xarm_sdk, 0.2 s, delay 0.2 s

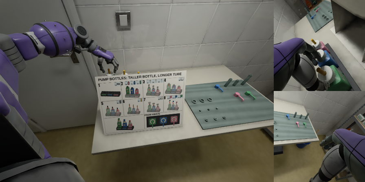R 439 -400 408, 0 0 -100, 100 0 0, 96, tips 15 -12 123, 21 106 124, 4 106 125, -13 107 122. L 456 497 192, 0 0 -100, -69 72 0, 48, tips 15 -15 124, 24 -78 125, 6 -78 126, -10 -40 66. Base. Head 37 46. Camera 133 49 559, 56 42 -72, 60 -80 0
right.set_servo_cartesian([438.8, -399.6, 408.2, 180.0, 0.0, 90.0])
right.set_gripper_position(850)
right.move_thumb(15.0, -12.0, 123.1)
right.move_index(21.1, 105.7, 124.2)
right.move_middle(4.0, 106.2, 125.3)
right.move_ring(-12.5, 106.7, 121.6)
left.set_servo_cartesian([455.5, 496.6, 191.8, -179.9, 0.1, -136.4])
left.set_gripper_position(424)
left.move_thumb(15.3, -15.2, 124.3)
left.move_index(24.1, -78.1, 125.4)
left.move_middle(6.3, -78.1, 125.5)
left.move_ring(-10.3, -40.2, 65.5)
base.move(0.0, 0.0, 0.0)
head.move(37.1, 45.7)

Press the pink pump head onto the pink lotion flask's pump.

right.set_servo_cartesian([438.6, -399.6, 408.3, 180.0, 0.0, 90.0])
left.set_servo_cartesian([455.3, 496.7, 214.0, -179.9, 0.1, -136.5])
left.set_gripper_position(426)
left.move_thumb(15.2, -14.9, 124.3)
left.move_index(24.1, -77.9, 125.4)
left.move_ring(-10.3, -40.3, 65.5)
